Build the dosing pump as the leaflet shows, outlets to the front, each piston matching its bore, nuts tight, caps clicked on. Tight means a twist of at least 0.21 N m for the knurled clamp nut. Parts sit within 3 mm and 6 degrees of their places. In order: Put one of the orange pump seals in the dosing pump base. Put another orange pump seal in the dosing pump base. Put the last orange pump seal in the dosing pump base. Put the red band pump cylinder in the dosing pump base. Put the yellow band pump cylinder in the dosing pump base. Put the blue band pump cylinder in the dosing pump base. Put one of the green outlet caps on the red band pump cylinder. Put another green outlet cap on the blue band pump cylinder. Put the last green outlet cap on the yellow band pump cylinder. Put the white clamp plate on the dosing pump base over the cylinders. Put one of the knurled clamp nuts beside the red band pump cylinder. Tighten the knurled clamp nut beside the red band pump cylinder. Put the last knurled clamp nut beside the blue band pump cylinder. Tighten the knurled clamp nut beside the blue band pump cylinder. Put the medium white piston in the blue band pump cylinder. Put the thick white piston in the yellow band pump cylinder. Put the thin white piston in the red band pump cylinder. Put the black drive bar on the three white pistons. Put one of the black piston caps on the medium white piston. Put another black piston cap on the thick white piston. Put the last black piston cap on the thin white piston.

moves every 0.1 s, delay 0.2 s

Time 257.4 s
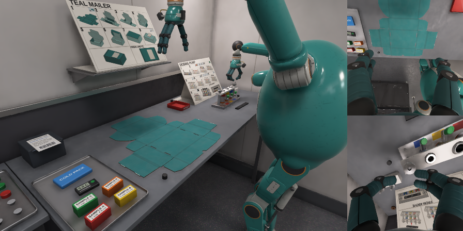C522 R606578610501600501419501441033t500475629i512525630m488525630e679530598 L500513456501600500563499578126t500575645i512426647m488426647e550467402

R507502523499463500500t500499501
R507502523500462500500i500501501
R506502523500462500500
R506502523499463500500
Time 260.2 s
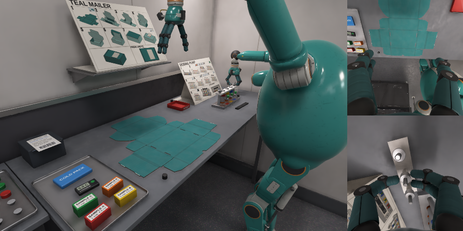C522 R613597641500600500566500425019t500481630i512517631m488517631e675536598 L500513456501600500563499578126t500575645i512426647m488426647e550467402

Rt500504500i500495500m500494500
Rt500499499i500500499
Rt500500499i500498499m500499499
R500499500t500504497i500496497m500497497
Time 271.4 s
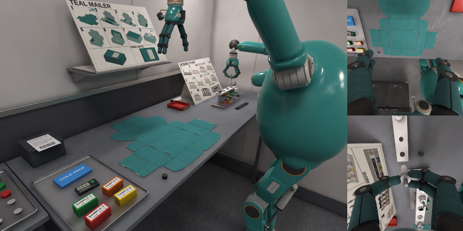C522 R603578625499600500578501437012t500484629i512514631m488512631e674526599 L500513456501600500563499578126t500575645i512426647m488426647e550467402

R483477456500500500500
R483478456e483486499
R483478457e482481498
R484486460
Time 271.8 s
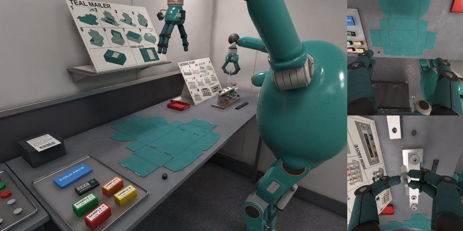C522 R595566604499600501578501437012t500484629i512514631m488512631e669524599 L500513456501600500563499578126t500575645i512426647m488426647e550467402

R487501466
R491514476
R495521488
R499519496
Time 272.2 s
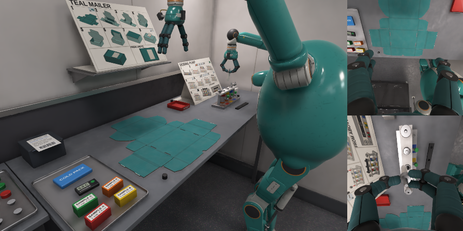C522 R589561586500600501578500438012t500484629i512514631m488512631e661519598 L500513456501600500563499578126t500575645i512426647m488426647e550467402

R500509500
hold
R500500500
hold
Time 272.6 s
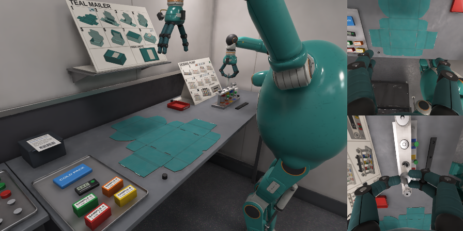C522 R588568583500600500578500437012t500484629i512514631m488512631e660523598 L500513456501600500563499578126t500575645i512426647m488426647e550467402

hold
hold
R501505500497500498500
R501510499495500496500
R500511499496500496500
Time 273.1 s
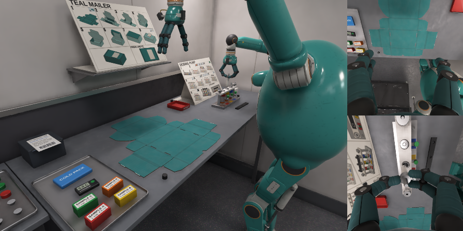C522 R588568583500600500578500437012t500484629i512514631m488512631e660523598 L500513456501600500563499578126t500575645i512426647m488426647e550467402

R500510499
R500512500
R500514500
R500515500
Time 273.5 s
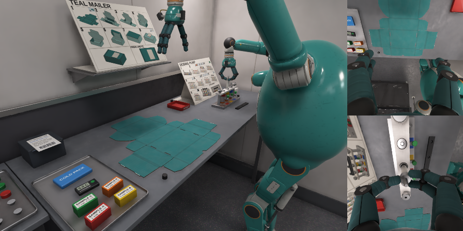C522 R588573583504600495578493438012t500484629i512514631m488512631e659525598 L500513456501600500563499578126t500575645i512426647m488426647e550467402

R500515500
R500516500
R500516499
R500515499
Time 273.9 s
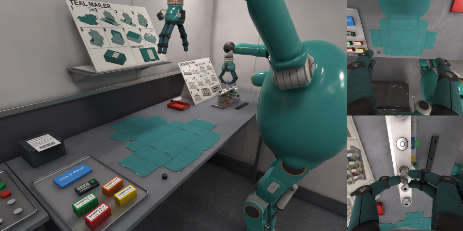C522 R588580583504600495578493438012t500484629i512514631m488512631e659528598 L500513456501600500563499578126t500575645i512426647m488426647e550467402

R500514500t500508497i500490495m500491495
R500509500
hold
hold
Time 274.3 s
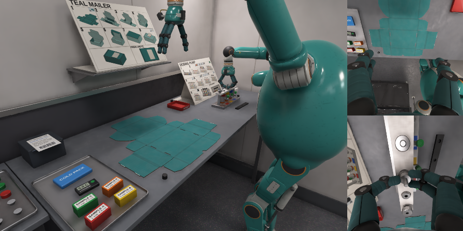C522 R588586583504600495578494438012t500484629i512514631m488512631e659531598 L500513456501600500563499578126t500575645i512426647m488426647e550467402

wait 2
Rt500504498i500495497m500496497
R500500500t500499500i500499500m500499500
Rt500498500i500502500m500502500
R500498500t500497500i500503500m500503500
R500492500t500496500i500505500m500505500
R500485500t500493500i500508500m500510500
R500484500t500496500i500506500m500508500
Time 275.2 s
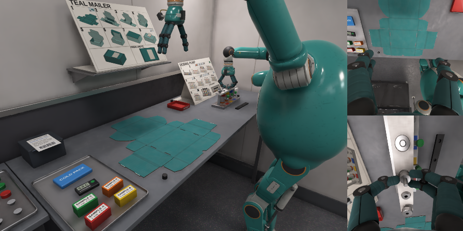C522 R588586582504600495578494438016t500481629i512515631m488513631e659531598 L500513456501600500563499578126t500575645i512426647m488426647e550467402

R500486500
R500491500
hold
hold
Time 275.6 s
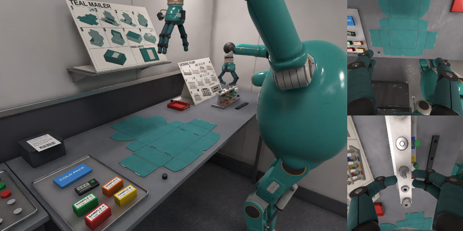C522 R588579582504600495578494438029t500476629i512522631m488522631e659529598 L500513456501600500563499578126t500575645i512426647m488426647e550467402

hold
R503488506t500498500i500502499m500503499
R507478513
R514485526501500500500m500502500
R520500538501500501500i500501500
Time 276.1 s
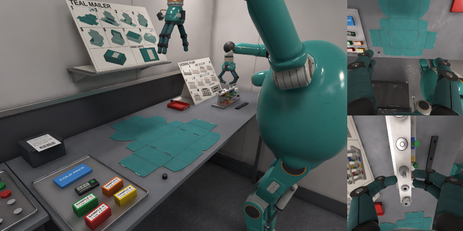C522 R588579583504600495578493438029t500476629i512522631m488522631e660527598 L500513456501600500563499578126t500575645i512426647m488426647e550467402

R522507544501500501500
R522508544
R523509544501500500500
R523509544501500501500
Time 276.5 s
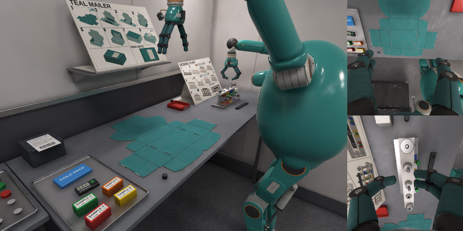C522 R596575598503600496578495438033t500474629i512524630m488525631e669525599 L500513456501600500563499578126t500575645i512426647m488426647e550467402

R522508543
R522508543502500501500
R522509544
R522508544501500501500
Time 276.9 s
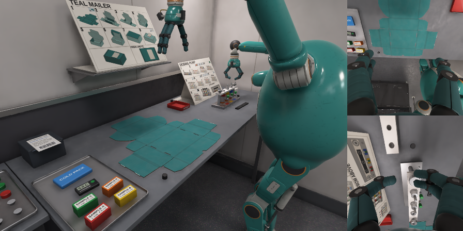C522 R605579617502600497578497438033t500474629i512524630m488525631e676525598 L500513456501600500563499578126t500575645i512426647m488426647e550467402

R522508543501500501500
R522508542
R518507535502500500500
R513505526
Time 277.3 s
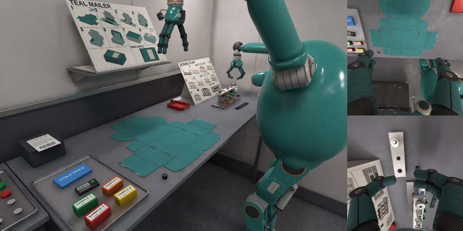C522 R615582636500600498578499437033t500474629i512524630m488525631e679525598 L500513456501600500563499578126t500575645i512426647m488426647e550467402

R507503513
R502501504
hold
hold
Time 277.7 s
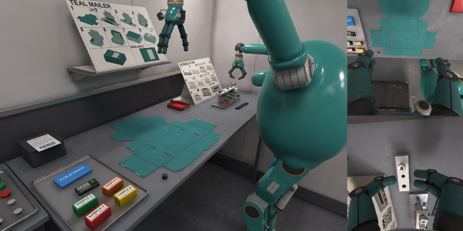C522 R621585648500600500578500437033t500474629i512524630m488525631e677527598 L500513456501600500563499578126t500575645i512426647m488426647e550467402

hold
R497508504500500501500
R495516507
R497521505
R499521502
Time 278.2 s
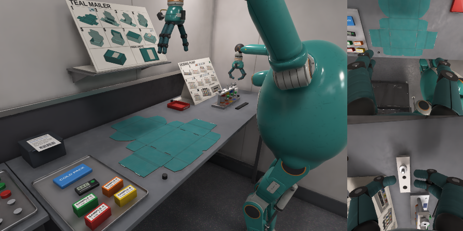C522 R620587649500600500578500438033t500474629i512524630m488525631e677527598 L500513456501600500563499578126t500575645i512426647m488426647e550467402

R500519500
R500515499t500505500i500496500m500496500
R499509500t500506500i500495500m500495500
R500504500m500495500
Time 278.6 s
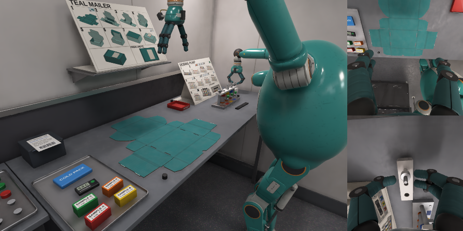C522 R620596650500600500578500437033t500474629i512524630m488524631e675531598 L500513456501600500563499578126t500575645i512426647m488426647e550467402

Rt500503500i500495500m500495500
Rt500502500i500495500m500495500
R500500500t500502500i500495500m500495500
Rt500503500i500495500m500495500
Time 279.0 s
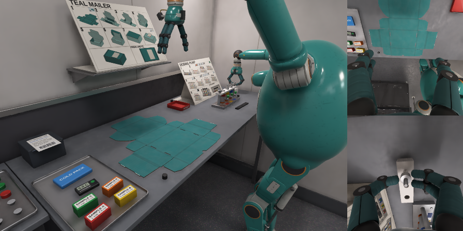C522 R620597650499600500578501437021t500480629i512518630m488519631e674533598 L500513456501600500563499578126t500575645i512426647m488426647e550467402

Rt500503500i500495500m500495500
Rt500504500i500495500m500495500
Rt500499500i500501500m500495500
Rt500502499i500498499m500499499
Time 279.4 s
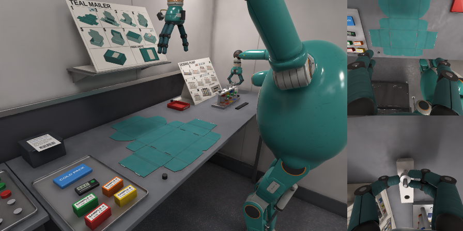C522 R620597650499600500578501437014t500482630i512514631m488513631e674533598 L500513456501600500563499578126t500575645i512426647m488426647e550467402

R500499500t500506496i500495497m500496497
R500489500t500508496i500494497
R500477500m500495497
R499471499i500493497m500494497
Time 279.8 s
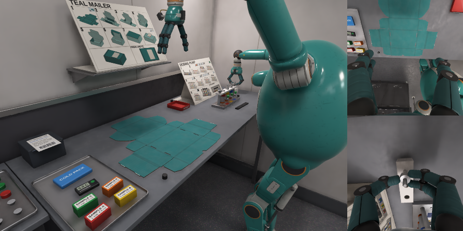C522 R620597650500600500578500437013t500483629i512513631m488512631e675532598 L500513456501600500563499578126t500575645i512426647m488426647e550467402

R498472497
R495474490
R490476482
R484480470
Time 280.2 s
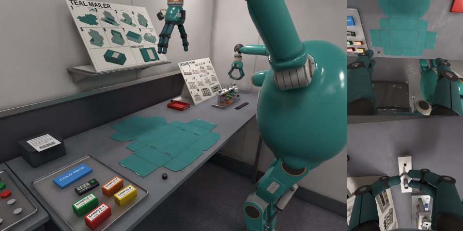C522 R619585649499600500578501437012t500484629i512513631m488512631e675528598 L500513456501600500563499578126t500575645i512426647m488426647e550467402

R479484460
R477486456
R476486456t500507497i500492496m500493496e498492500
R476486456t500508496i500491495m500492495
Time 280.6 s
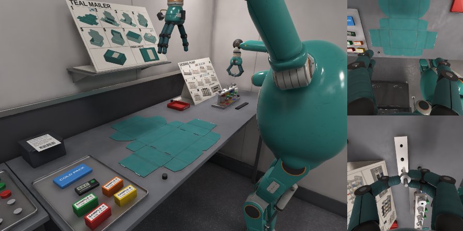C522 R612577635500600501578501438012t500484629i512513631m488512631e678524598 L500513456501600500563499578126t500575645i512426647m488426647e550467402

R477486456t500509496i500490495m500491495
R476485455t500507497i500492496m500492496
R477486455500500500500t500506497i500493496m500494496
R476486456
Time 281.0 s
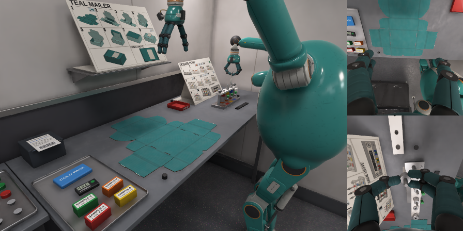C522 R602570615500600500578501438012t500484629i512513631m488512631e675521598 L500513456501600500563499578126t500575645i512426647m488426647e550467402

R476486456
R476486456
R476486456e472494497
R476486456e471486495
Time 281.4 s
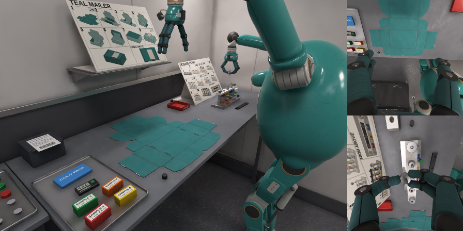C522 R591564596500600501578501438012t500483629i512513631m488512631e667520599 L500513456501600500563499578126t500575645i512426647m488426647e550467402

R477489457e471486494
R481502464
R486515473
R492522485
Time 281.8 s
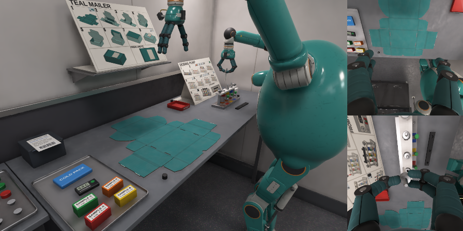C522 R581559577500600501578500438012t500483629i512513631m488512631e654516597 L500513456501600500563499578126t500575645i512426647m488426647e550467402

R497523493
R499515498
R500505500500500501500
R500500500
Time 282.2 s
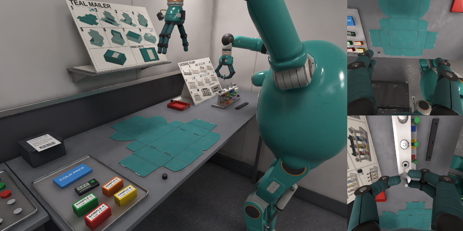C522 R578568571500600500578500438012t500483629i512513631m488512631e648520596 L500513456501600500563499578126t500575645i512426647m488426647e550467402

hold
hold
R501504500498500497500
R501508500497500494500
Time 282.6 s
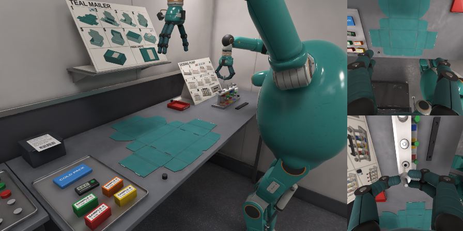C522 R578569571500600500578501438012t500483629i512513631m488512631e649521596 L500513456501600500563499578126t500575645i512426647m488426647e550467402

R501509500498500495500
R500509500
R500512500t500505498i500492495m500493496
R500514500
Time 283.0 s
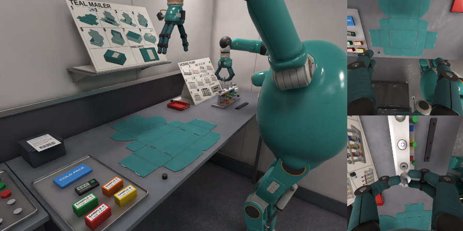C522 R579572571505600497578494438012t500483629i512513631m488512631e647522596 L500513456501600500563499578126t500575645i512426647m488426647e550467402

R500515500
R500515500
R500515500
R500516500
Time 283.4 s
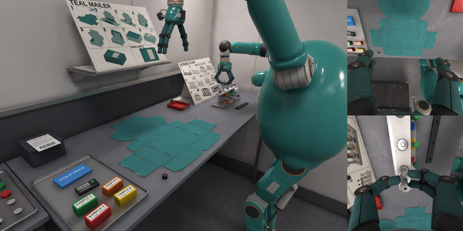C522 R579578571506600497578494438012t500483629i512513631m488512631e647525596 L500513456501600500563499578126t500575645i512426647m488426647e550467402

R500516500
R500514500
R500509500
hold
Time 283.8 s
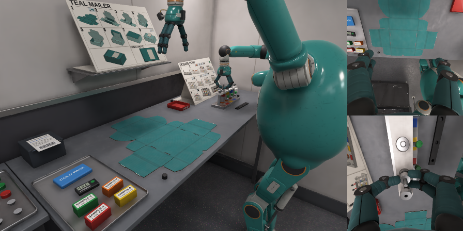C522 R579585571505600497578494438012t500483629i512513631m488512631e647528596 L500513456501600500563499578126t500575645i512426647m488426647e550467402

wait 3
Rt500503499i500496498m500497498
Rt500500501i500499500m500499500
Rt500498500i500502500m500502500
Rt500497500i500503500m500503500
Rt500496500i500504500m500505500
Rt500493500i500509500m500509500
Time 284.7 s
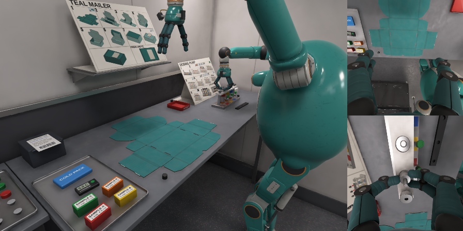C522 R579586571505600497578494438014t500482630i512513631m488513631e647529596 L500513456501600500563499578126t500575645i512426647m488426647e550467402

Rt500496500i500507500
Rt500498500
hold
hold
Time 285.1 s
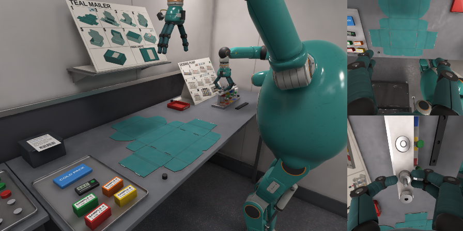C522 R579586571505600497578494438027t500476630i512521631m488520631e647529596 L500513456501600500563499578126t500575645i512426647m488426647e550467402

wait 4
R500496500
R500489500
R500484500
R500484500
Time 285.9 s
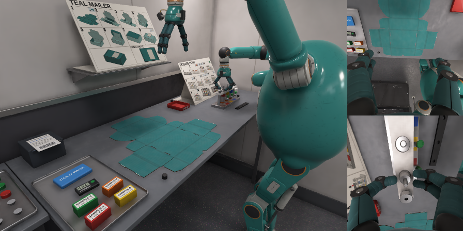C522 R579586571505600497578494438029t500476630i512522631m488522631e647529596 L500513456501600500563499578126t500575645i512426647m488426647e550467402

R500489500
R500495500
hold
hold
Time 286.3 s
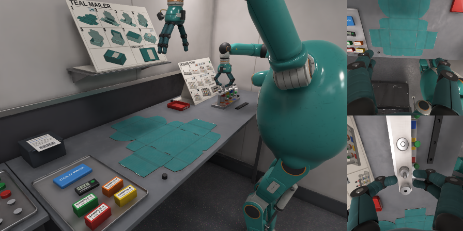C522 R579579571505600497578494438029t500476630i512522631m488522631e647526596 L500513456501600500563499578126t500575645i512426647m488426647e550467402

R507490498t500497500i500503500m500504500
R515482496500501501500
R528493494500502502500t500497500
R539511492501502502500i500502499
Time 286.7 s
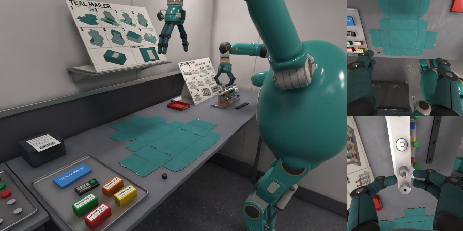C522 R580578570505600497578494438030t500476630i512523631m488523631e648525596 L500513456501600500563499578126t500575645i512426647m488426647e550467402

R544520491501502502500
R543521491501502502500
R539524492501503501500
R534527493501503501500
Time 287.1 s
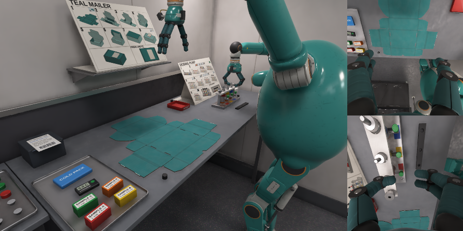C522 R595579567502600499576498435036t500473629i512526631m488526631e662525599 L500513456501600500563499578126t500575645i512426647m488426647e550467402

R525529495
R515528497
R508526498500500500500
R504523499
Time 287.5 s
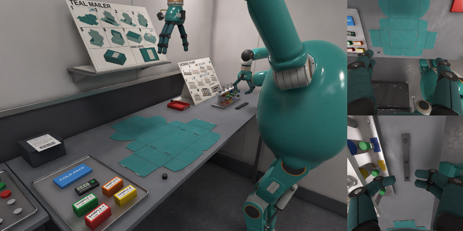C522 R609591564500600500574500433036t500473629i512526630m488526631e676527598 L500513456501600500563499578126t500575645i512426647m488426647e550467402

R501514500e500503500
hold
hold
hold
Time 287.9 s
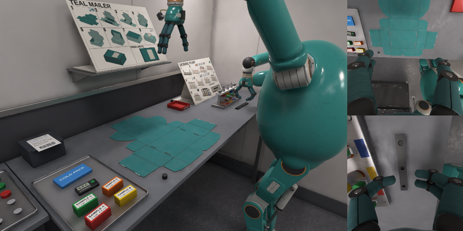C522 R612600564500600500574500432036t500473629i512526630m488526631e677531598 L500513456501600500563499578126t500575645i512426647m488426647e550467402

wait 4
R500499499
hold
R500500500
hold
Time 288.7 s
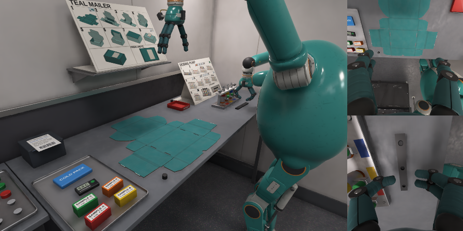C522 R612600564500600500574500432036t500473629i512526630m488526631e677530598 L500513456501600500563499578126t500575645i512426647m488426647e550467402

R500502500
R500510501
R500519502
R501522502
R500520502
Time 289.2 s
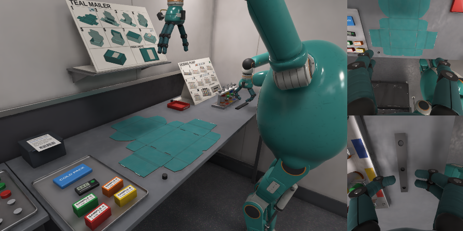C522 R611603564500600500574500432036t500473629i512526630m488526631e677531598 L500513456501600500563499578126t500575645i512426647m488426647e550467402

R500516501
R500511500t500505500i500496500m500495499
R500506500t500506500i500495500
R500503500m500495500
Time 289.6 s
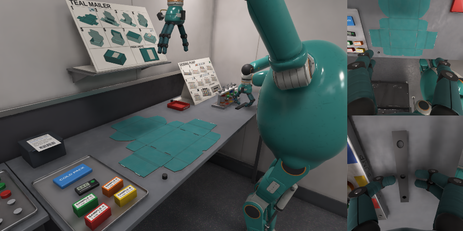C522 R612611565500600500574500432036t500473630i512526630m488526631e677536598 L500513456501600500563499578126t500575645i512426647m488426647e550467402

Ri500495500m500495500
Ri500495500m500495500
Rt500502500i500495500m500495500
Rt500503500i500495500m500495500
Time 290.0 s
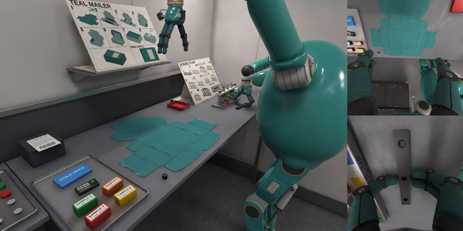C522 R611612565500600500574500432025t500479630i512520630m488520631e677537598 L500513456501600500563499578126t500575645i512426647m488426647e550467402

Rt500503500i500495500m500495500
Rt500499500i500495500m500499500
Rt500501499i500500499m500499499
R500501500t500503497i500499498m500498498
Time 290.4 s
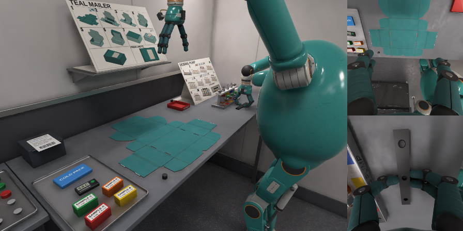C522 R612612565500600500574500432019t500480630i512516631m488516631e677537598 L500513456501600500563499578126t500575645i512426647m488426647e550467402

R500499500t500506497i500498498m500497498
R500489500499500500500
R500477500i500496499m500496499
R500472500m500495499
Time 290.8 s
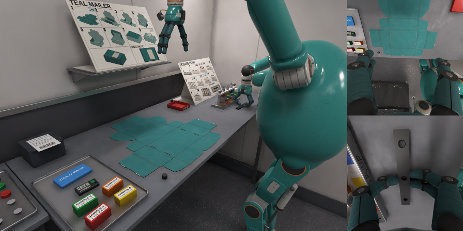C522 R612611564500600500574500432017t500481628i512515630m488515630e677537598 L500513456501600500563499578126t500575645i512426647m488426647e550467402

R499471500t500505498i500496499
R497471502i500496499
R495471504
R492471506500499500500
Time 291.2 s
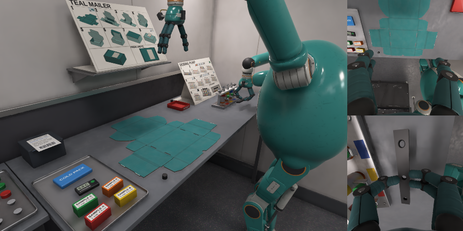C522 R611599565500600500574500432017t500481629i512515630m488515631e678531598 L500513456501600500563499578126t500575645i512426647m488426647e550467402

R488470508500498500500
R481467513500497500500
R474465518500497500500
R475470518500497499500e481488500
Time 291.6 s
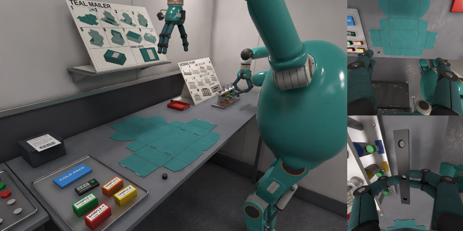C522 R607586568499600500575500434017t500481630i512514630m488514631e677525598 L500513456501600500563499578126t500575645i512426647m488426647e550467402

R480478514500497500500
R489488508
hold
R500500500501500500500
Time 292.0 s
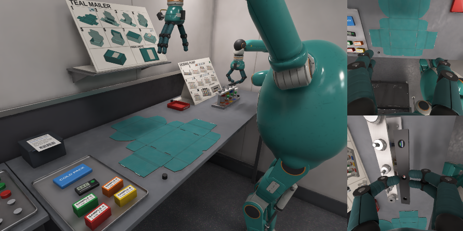C522 R597574575499600500578500437016t500481630i512514630m488514631e670521598 L500513456501600500563499578126t500575645i512426647m488426647e550466402

hold
hold
hold
R493500506503500503500
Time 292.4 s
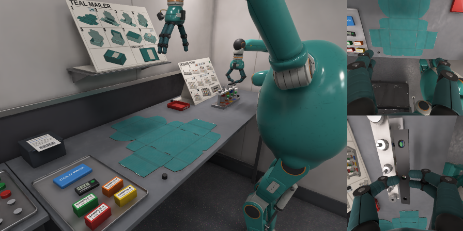C522 R597574575500600500578500438016t500481630i512514630m488514631e669520598 L500513456501600500563499578126t500575645i512426647m488426647e550466402

R486501511506500506500
R483502513507500508500
R484503513507500509500
R488503511506499507500
